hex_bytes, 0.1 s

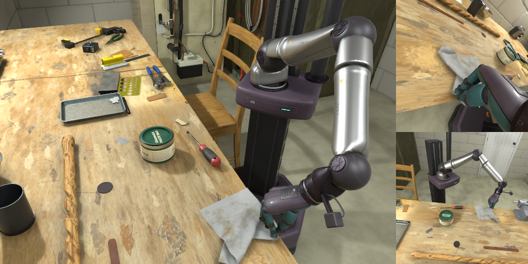R 187 617 470, 0 100 1, -97 0 25, 0, tips 14 40 125, 23 47 125, 4 48 125, -10 43 56, -22 42 51. Camera 1439, 0 57 82, 100 -1 0

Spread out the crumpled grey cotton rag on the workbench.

800800800800800800FFF7F376683382188382F81088082D8027FD82B8077F7815
